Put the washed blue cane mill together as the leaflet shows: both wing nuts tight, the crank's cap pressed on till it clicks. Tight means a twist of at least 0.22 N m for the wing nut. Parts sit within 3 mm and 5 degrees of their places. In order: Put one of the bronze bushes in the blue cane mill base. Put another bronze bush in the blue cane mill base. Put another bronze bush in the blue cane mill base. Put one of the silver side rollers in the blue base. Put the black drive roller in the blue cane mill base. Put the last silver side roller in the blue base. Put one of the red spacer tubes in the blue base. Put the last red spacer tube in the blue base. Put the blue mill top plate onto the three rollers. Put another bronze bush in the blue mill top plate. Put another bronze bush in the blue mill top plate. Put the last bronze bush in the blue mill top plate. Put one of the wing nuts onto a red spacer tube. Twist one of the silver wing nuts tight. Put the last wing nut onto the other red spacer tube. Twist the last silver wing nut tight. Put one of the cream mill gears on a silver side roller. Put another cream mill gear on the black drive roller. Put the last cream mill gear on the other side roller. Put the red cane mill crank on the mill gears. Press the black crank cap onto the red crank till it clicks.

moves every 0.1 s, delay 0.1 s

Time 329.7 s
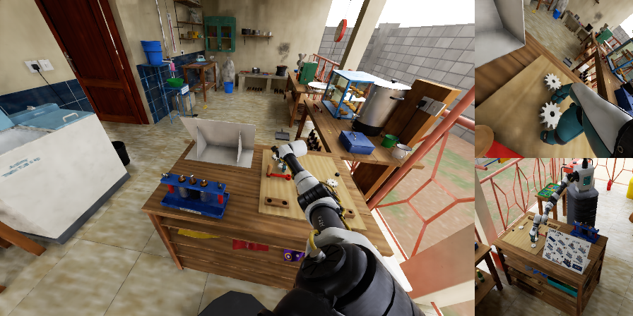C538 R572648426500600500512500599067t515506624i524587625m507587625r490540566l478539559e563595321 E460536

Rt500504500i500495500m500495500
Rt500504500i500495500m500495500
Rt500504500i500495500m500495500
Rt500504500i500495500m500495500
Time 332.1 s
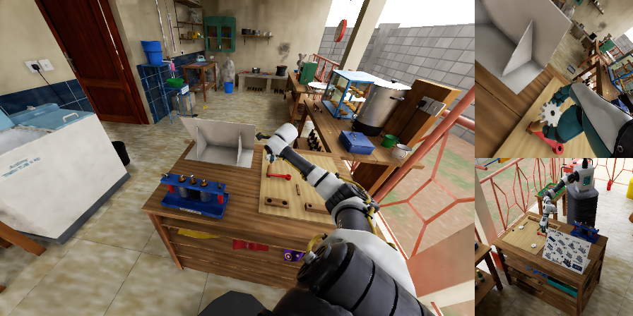C538 R545621411500600500504500600047t515515624i523576625m507576625r490542556l478542551e580587314 E460536

R450487468
R450488468499498501500
R451488469
R451488469
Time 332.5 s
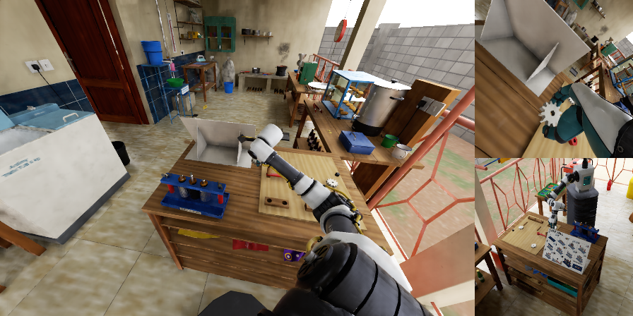C538 R526616399500600501502499600047t515515624i523576625m507576625r490543556l478542551e572598314 E460536

R451488468500499500500
R451488468
R451489468
R450489468
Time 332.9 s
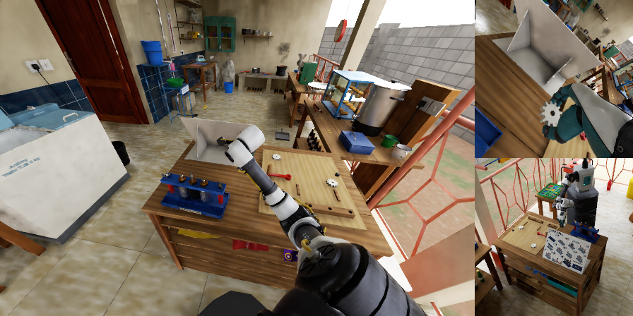C538 R507612387499600501500499600047t515515624i523576625m507576625r490543556l478542551e547613312 E460536

R450489467
R451489468500499499500
R451490468
R454492470499499500500
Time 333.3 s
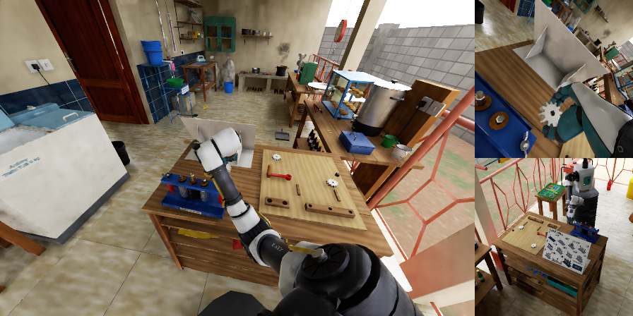C538 R487609375499600501500499600047t515515624i523576625m507576625r490543556l478542551e515619304 E460536

R459495472
R469499479500499500500
R481505486
R491506493
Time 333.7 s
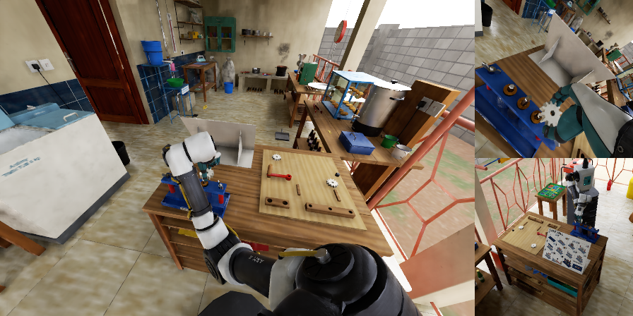C538 R471607365499600500499500600047t515515624i523576625m507576625r490543556l478542551e494617292 E460536

hold
hold
hold
hold
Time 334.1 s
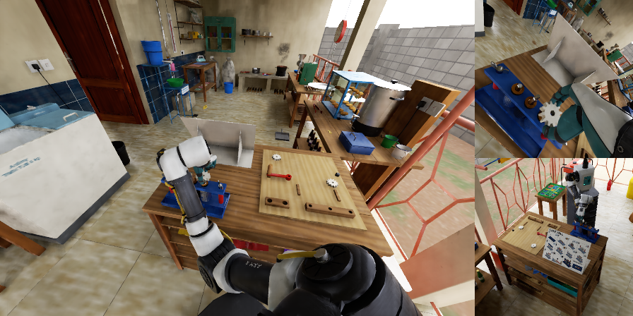C538 R469609363499600500498500600047t515515624i523576625m507576625r490543556l478542551e492618289 E460536

hold
hold
hold
R500499499
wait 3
R500502500t500518498i500491499
R501506501500500499500
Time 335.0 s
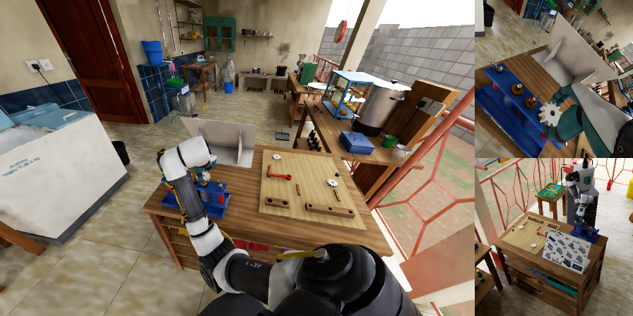C538 R469609363499600500498500600047t515515624i523576625m507576625r490543556l478542551e492618289 E460536

R501508501
R500506500
R499505499
R499506498
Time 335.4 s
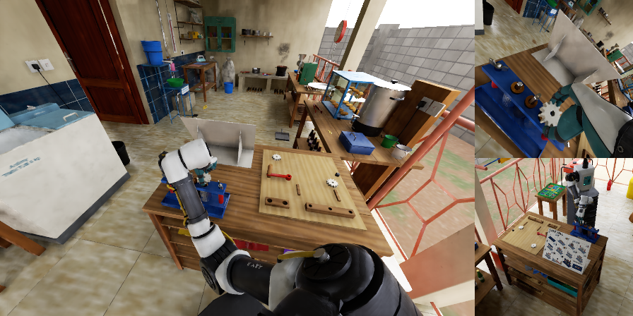C538 R469612364500600500498500600047t514515625i524576625m507576625r490543556l478542551e493619288 E460536

R500508498
R500509498
R500506499
hold
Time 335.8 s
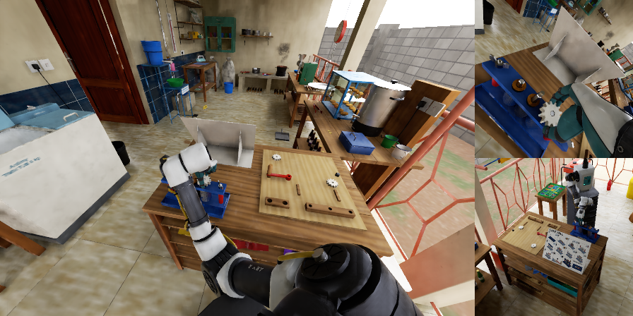C538 R469616364500600500498500600047t514515625i524576625m507576625r490543556l478542551e495620287 E460536

hold
Rt502519497
hold
Rt501509499i500496499m499495499
Rt499500500i500499500m500499500
Rt500498500i500502500m500502500
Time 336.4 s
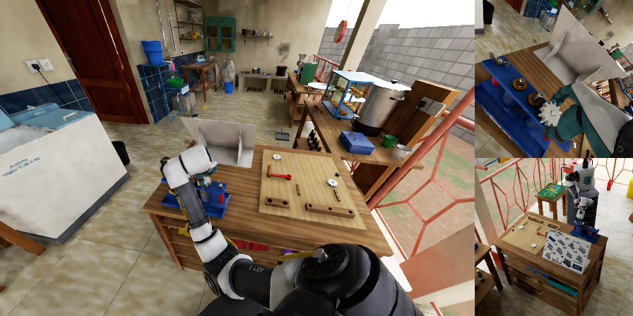C538 R469617364500600500498500600047t514514625i524576625m507576625r490543556l478542551e495621286 E460536

Rt500496500i500504500m500504500
Rt500492500i500511500m500510500r500499502l500499501
Rt501493500i500510500m500510500r501497503l501497503
Rt501497500i500506500m500506500r500498506l500499504
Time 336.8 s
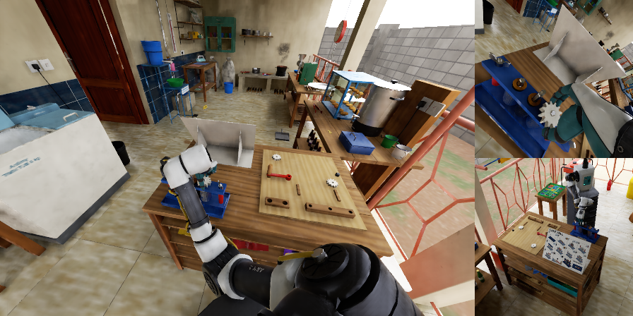C538 R469617364500600500498500600057t514510625i524581626m507581625r490542556l478542551e495621286 E460536

Rr500499504l500499503
R500493498r500500503l500501504
R500484498r500500502l501499504
R503479501t500501500r500500502l501499504
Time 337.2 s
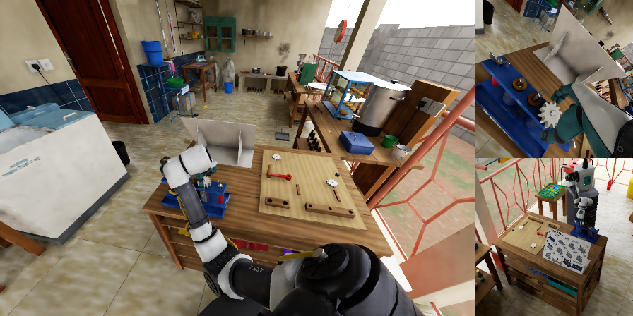C538 R469616364500600500498500600066t515507625i524587626m507587625r490540561l478540555e495621287 E460536

R509483505r500500502
R518490511t500499500i500501500m499501500r500500502
R529495517t500498500r500500502
R537497522r500500502
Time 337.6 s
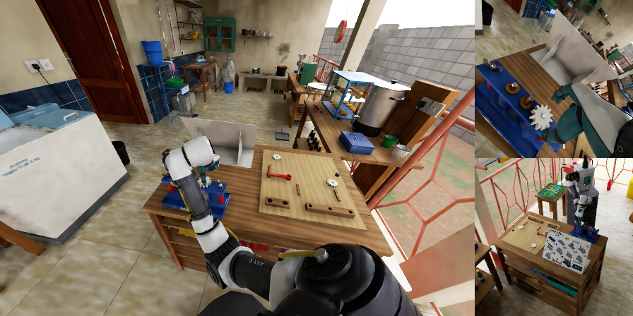C538 R473611366500600500498500600066t515507625i524587626m507587625r490540564l479539559e497619293 E460536

R542499525i500501500m500501500
R543501527
R544502527
R543502527
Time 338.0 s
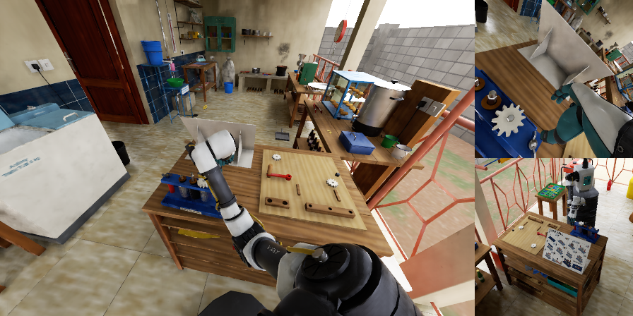C538 R488611376500600500498500600068t515505625i524588626m506588625r490540566l479539559e517619304 E460536

R543502527
R542503527
R541503525501501500500
R536502522
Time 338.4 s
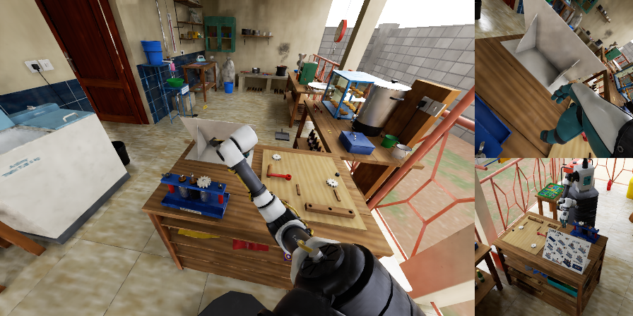C538 R505613388500600500498500600069t515505625i524588626m506588625r490540566l479539559e544613312 E460536

R528501517500502500500
R517500510
R507499504
R501499500501500500500
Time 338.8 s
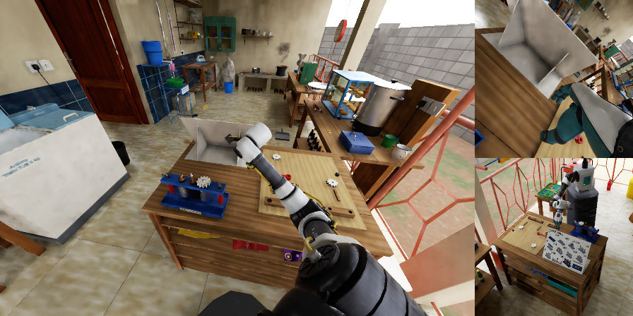C538 R517614395501600499500501600069t515505625i524588626m506588625r490540566l479539559e559605315 E460536

hold
hold
B501499500
B506493496
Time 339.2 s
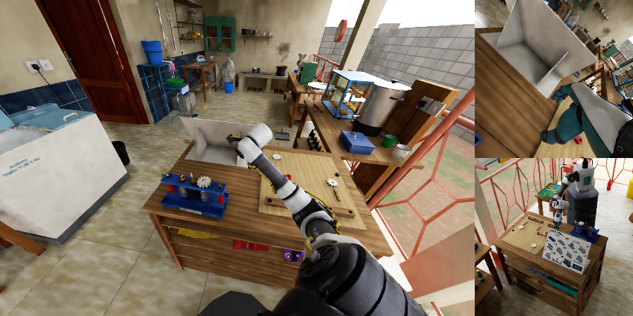C538 R518614395500600500500500600069t515505625i524588626m506588625r490540566l479539559e560605315 E460536

B516482489
B526471482
B533464478
B533464479
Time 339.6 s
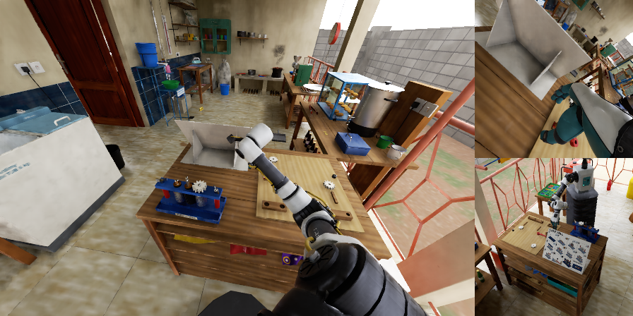C538 R518613397501600501500499600069t515505625i524588626m506588625r490540566l479539559e561605318 E460536

B527469482
B517480488
hold
hold
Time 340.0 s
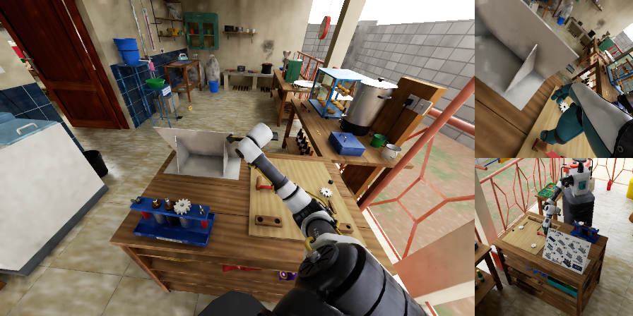C539 R517615394500600499500501600069t515505625i524588626m506588625r490540566l479539559e560605311 E460536

hold
hold
hold
hold
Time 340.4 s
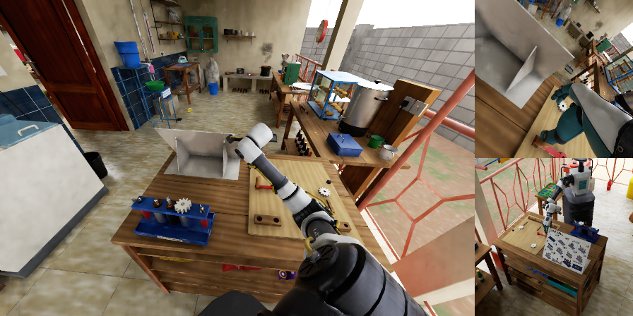C538 R518613396501600501500499600069t515505625i524588626m506588625r490540566l479539559e561605316 E460536

hold
hold
hold
hold
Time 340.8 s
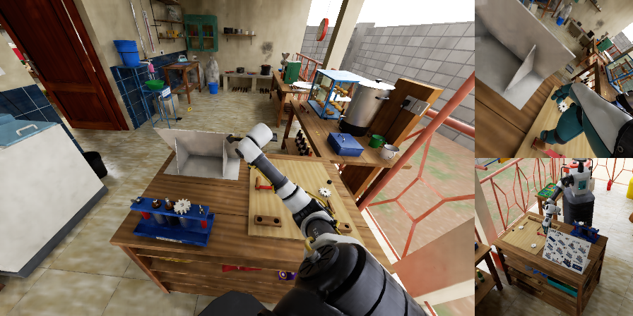C538 R518614395500600500500500600069t515505625i524588626m506588625r490540566l479539559e560605314 E460536

hold
R506504507
R513510514
R521518522
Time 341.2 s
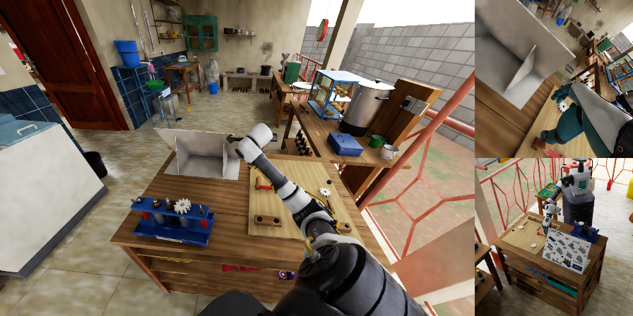C538 R518615396500600500500500600069t515505625i524588626m506588625r490540566l479539559e561605315 E460536

R526521527
R528524531
R529524532
R529525532
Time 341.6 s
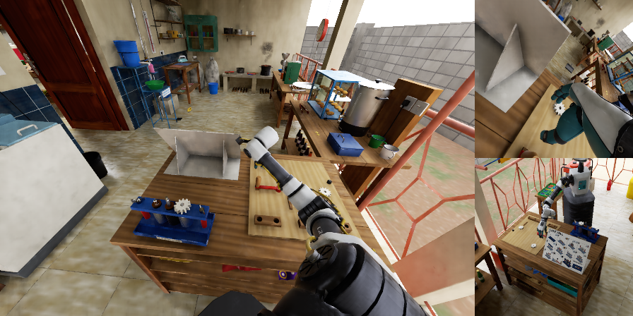C538 R528624407501600499500501600069t515505625i524588626m506588625r490540566l479539559e564602315 E460536

R529525531
R527524529501501500500
R525522527
R521518522
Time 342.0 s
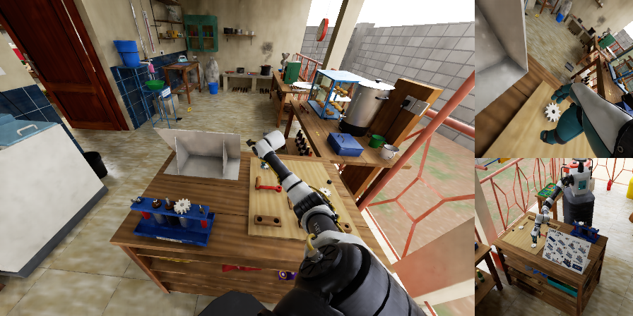C538 R539634419500600499500501600069t515505625i524588626m506588625r490540566l479539559e560601318 E460536

R515513516
R508506508
hold
hold
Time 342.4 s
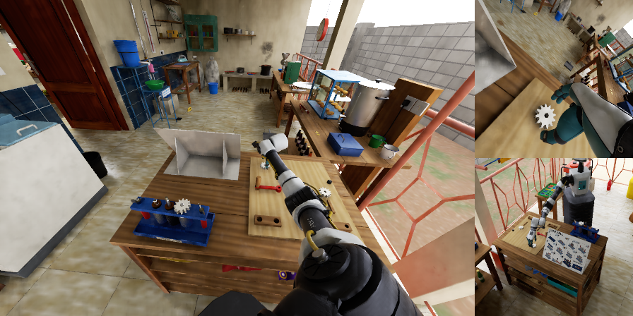C538 R546641426500600499501501600069t515505625i524588626m506588625r490540566l479539559e554599322 E460536

hold
hold
R500504499
R500510499
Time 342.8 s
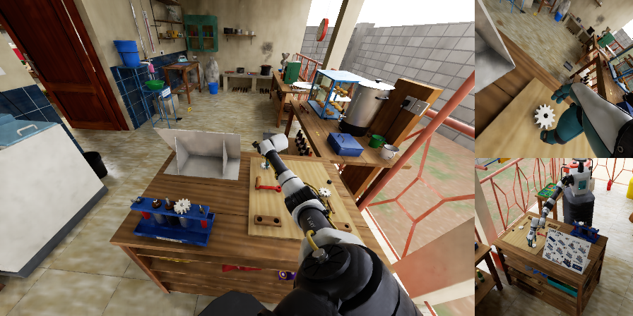C538 R546641427500600500501500600069t515505625i524588626m506588625r490540566l479539559e554599322 E460536

R499515499
R499515498
R500510498
hold
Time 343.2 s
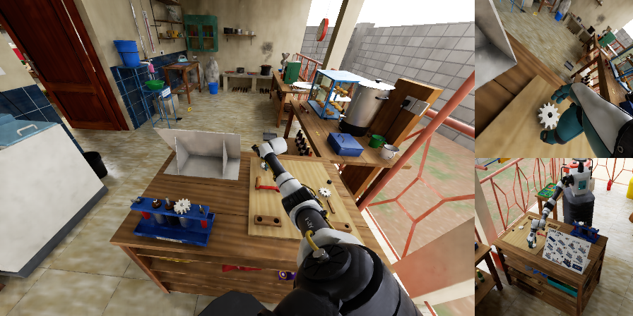C538 R546646427500600500501500600069t515505625i524588626m506588625r490540566l479539559e552600322 E460536

hold
Rt500504500i500496500m500495500
hold
Ri500496500m500495500
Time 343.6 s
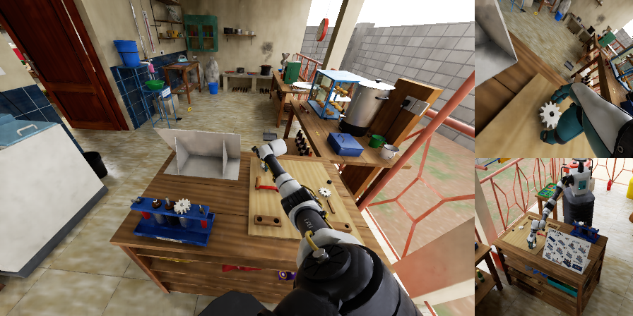C538 R546648427500600500501500600067t515506625i524588626m506588625r490540566l479539559e552600322 E460536

Rt500503500i500495500m500495500
Rt500503500m500495500
Rt500503500i500495500m500495500
Rt500503500i500495500m500495500
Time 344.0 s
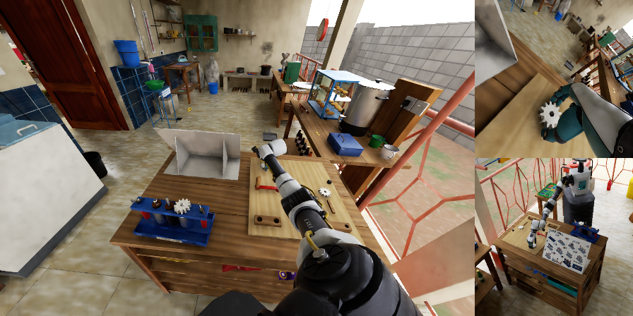C538 R546648427500600500501500600056t515510625i524581626m506581626r490540566l479539559e552600322 E460536

Rt500504500i500495500m500495500
Ri500495500m500495500
Rt500500499i500499500m500499500
Rt500507499i500497499m500497499r500500499
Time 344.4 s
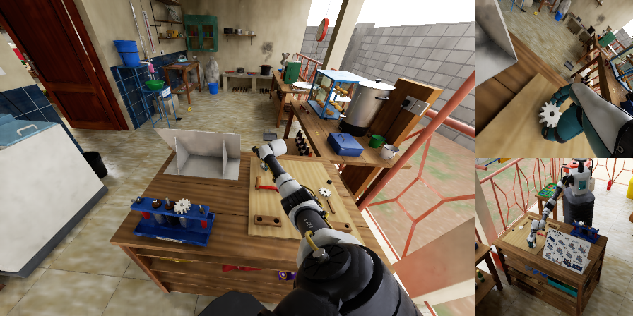C538 R546648427500600500501500600050t515512625i524577626m506576626r490540566l479539559e552600322 E460536

Rt501515498i500495499m500495498r500500497l500500498
Rt501519498i499492499m500492498l501500497
Rm500492498r500500497
R499496498t501518498i499490499m500490498r500500497l501501497
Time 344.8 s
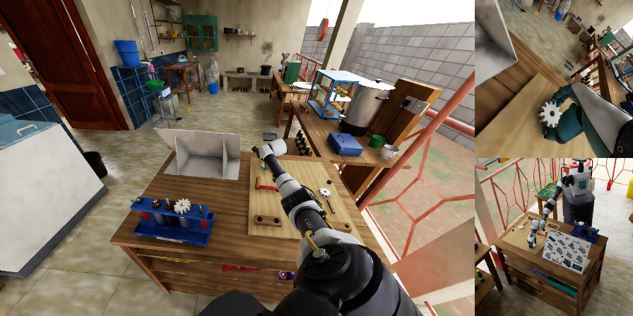C538 R546648427500600500501500600048t515514624i524576625m506576625r490540564l479539558e552600322 E460536

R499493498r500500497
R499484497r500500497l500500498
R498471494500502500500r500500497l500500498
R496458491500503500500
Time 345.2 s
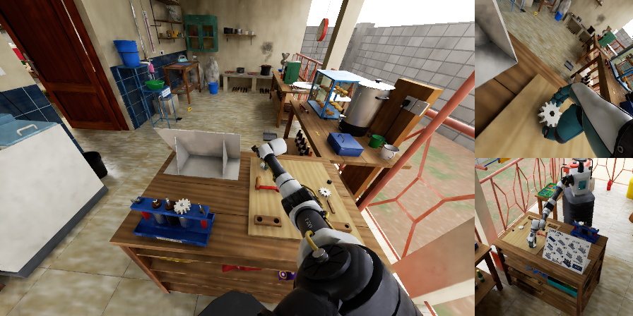C538 R546646427500600500501500600047t515514624i523575626m507575626r490540560l479540555e552600322 E460536

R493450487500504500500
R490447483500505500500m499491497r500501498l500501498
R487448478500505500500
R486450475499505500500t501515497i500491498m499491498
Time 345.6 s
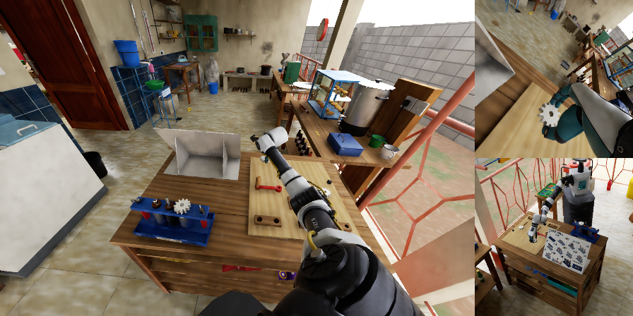C538 R543628423501600500506500600036t515521624i523571625m507571624r490540558l479540553e559598321 E460536

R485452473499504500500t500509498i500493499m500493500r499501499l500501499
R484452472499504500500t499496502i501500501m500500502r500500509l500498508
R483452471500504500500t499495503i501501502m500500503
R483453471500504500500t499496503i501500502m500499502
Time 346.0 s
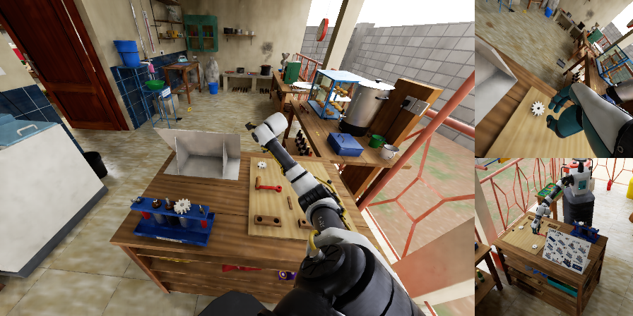C538 R537610413501600500512500599013t516535622i523562624m506562623r490541558l478540553e564594321 E460536

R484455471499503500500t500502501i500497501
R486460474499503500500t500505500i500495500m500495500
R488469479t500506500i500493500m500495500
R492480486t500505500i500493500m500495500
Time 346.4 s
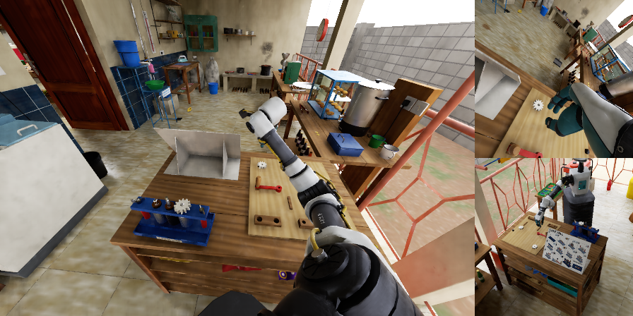C538 R531593402501600501517499598014t515532624i524561626m506560625r491541566l478539559e562592323 E460536

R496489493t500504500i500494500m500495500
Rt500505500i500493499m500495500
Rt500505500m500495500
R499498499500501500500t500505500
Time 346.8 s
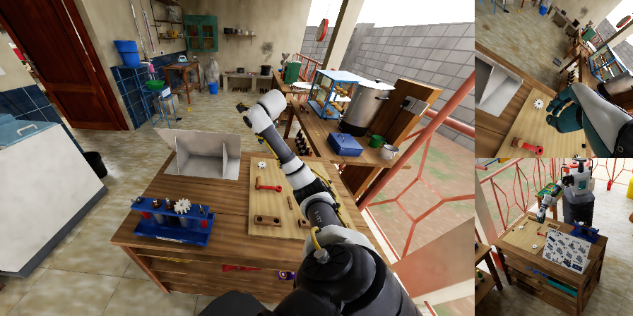C538 R529588399501600500518500598002t515538624i524553626m506554626r491541566l478539559e560592325 E460536

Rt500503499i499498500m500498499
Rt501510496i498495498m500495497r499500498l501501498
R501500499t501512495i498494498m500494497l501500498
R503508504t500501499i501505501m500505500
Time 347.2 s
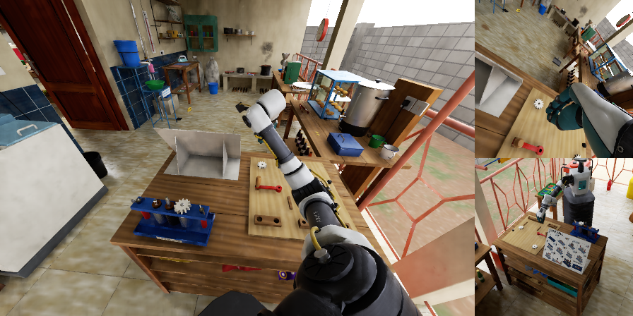C538 R529588399501600500519500598000t515541624i523550626m506551625r490541565l479539559e559592325 E460536

R506518510t500479502i503524503m500523503r500500501l500500501
R509529517t500466502i502536501m501531502r500500502
R512537522t500466501i500531499m500530500
R513541524500500501500t500479499i498517497m499519498l500500501
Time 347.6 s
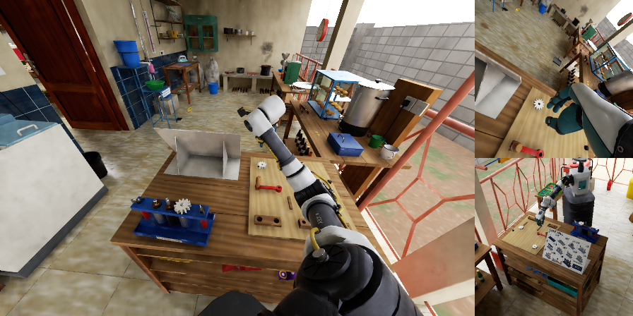C538 R531595403501600500519500598029t515526626i526570628m507569627r490540565l479539559e561593323 E460536

R513542524i498506498
R512542524
R512542524m500501500
R511543524
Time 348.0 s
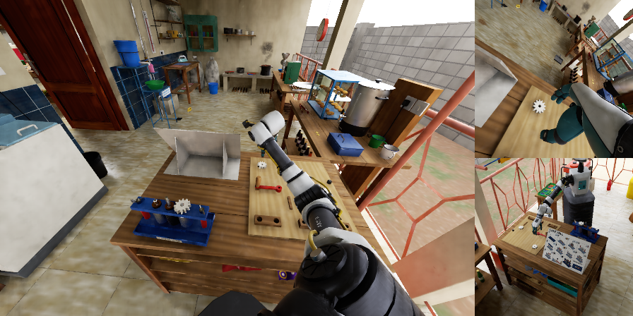C538 R537612413500600499519501598068t515506625i524588625m506588625r490541566l478539560e560597321 E460536

R510543524
R507542523
R504539521
R502532516
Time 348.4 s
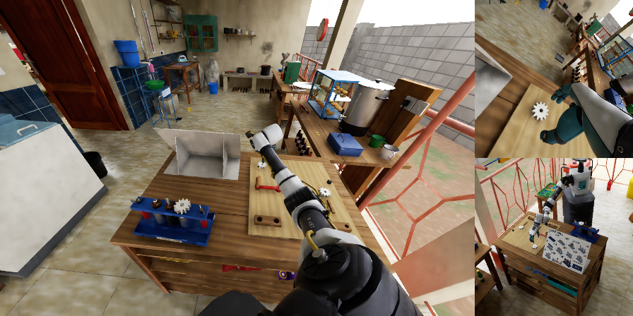C538 R541630423500600499519501598068t515505625i524588625m506588625r490541566l478539560e552599322 E460536

R501523512
R501511506
hold
hold
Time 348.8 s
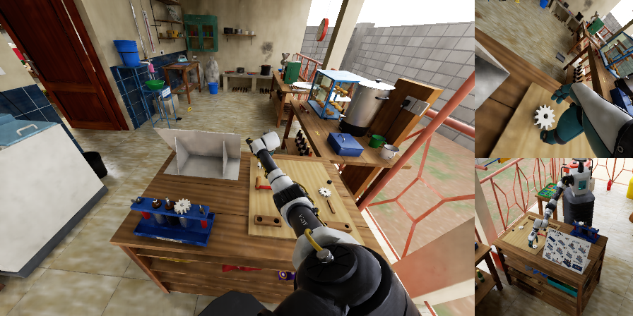C538 R542641429500600499519501598068t515505625i524588625m506588625r490541566l478539560e545599324 E460536

hold
hold
R500504498
R500510498
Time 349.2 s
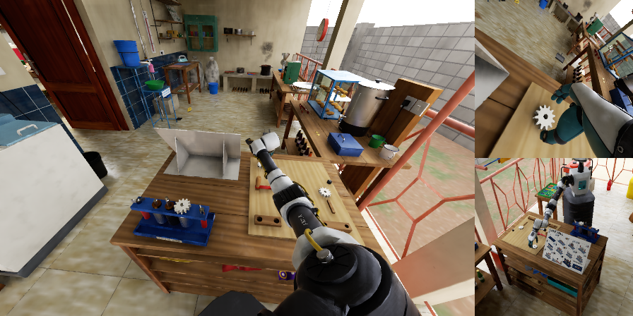C538 R542641429500600500519500598068t515505625i524588625m506588625r490541566l478539560e545599324 E460536

R500516497500499500500
R500515498
R500510498
hold
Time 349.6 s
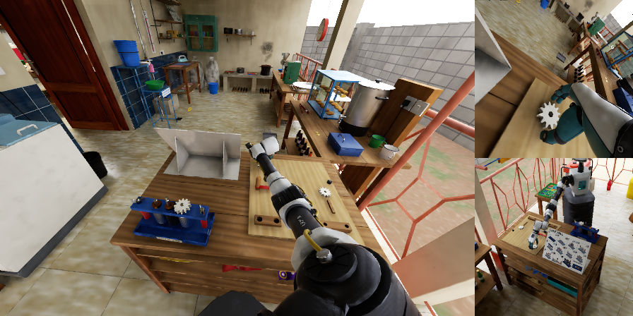C538 R542647429500600499518501598068t515505625i524588625m506588625r490541566l478539560e544600324 E460536

R500498498
Rt500504500i500495500m500495500
hold
Rt500504500i500495500m500495500
Rt500504500i500495500m500495500
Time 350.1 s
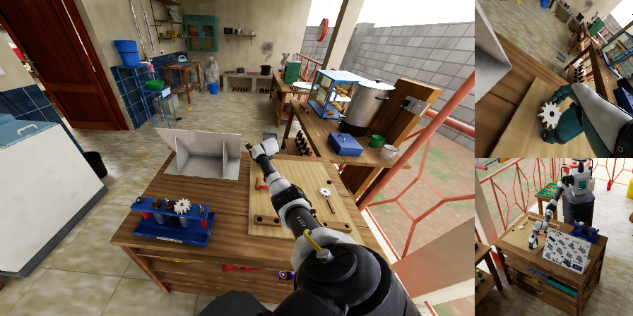C538 R542648429500600499518500598062t515508625i524584625m506585625r490541566l478539560e543600324 E460536

Rt500504500i500495500m500495500
Rt500504500i500495500m500495500
Rt500504500i500495500m500495500
Rt500504500i500495500m500495500
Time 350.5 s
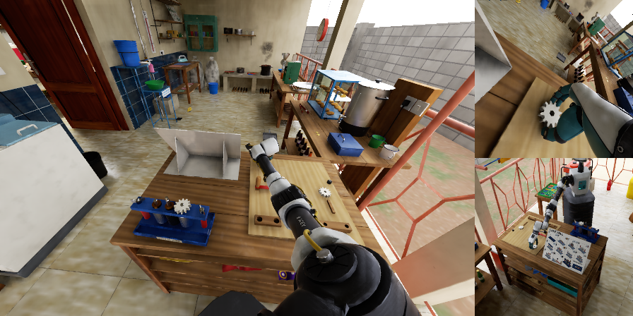C538 R542648429500600499518500598052t515512625i524579625m506579625r490541566l478539560e544600324 E460536

Rt500499500i500499500m500499500
Rt500507499i500498500m500498499r500500499
Rt500514498i500496499m500495498r500500497l501500497
Rt501519497i499493499m500492498
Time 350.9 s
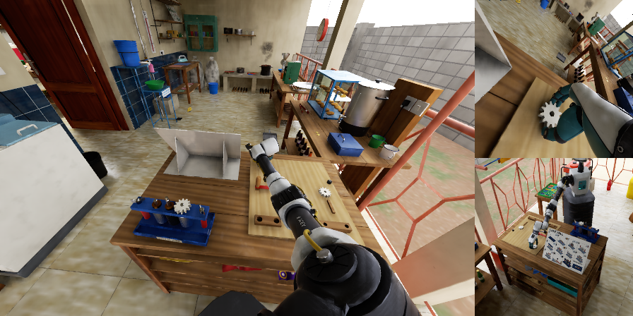C538 R542648429500600499518500598049t515513624i524576625m506577625r490541566l478539560e544600324 E460536

Ri499492499r500500497
Rt501518498i499490499m500490498r500500497l501501497
R499496498
R499493498r500500497
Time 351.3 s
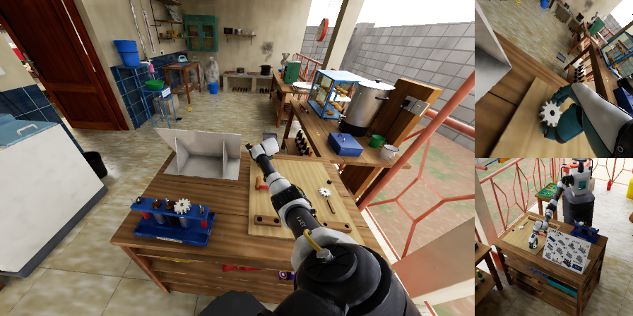C538 R542648429500600499518500598047t515515624i523576625m507576625r490540562l479540555e544600324 E460536

R499485495t501518497m499491498r500501497l500500498
R498475490501499501500
R496464484501498501500r500501497l500500498
R494457477500497500500
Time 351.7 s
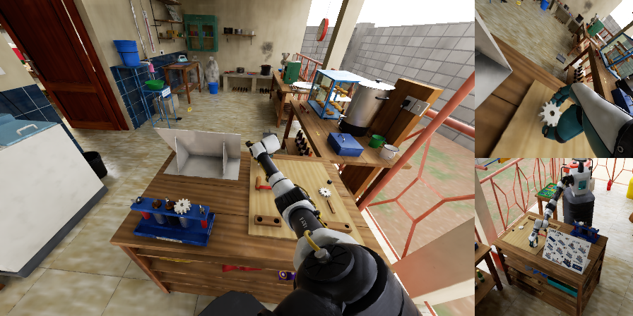C538 R541642427500600500517500599047t515514625i523576626m506576625r490541559l479540553e547601322 E460536

R492453472
R490454469499498500500r500501499l500501499
R488455468
R487455468499501501500
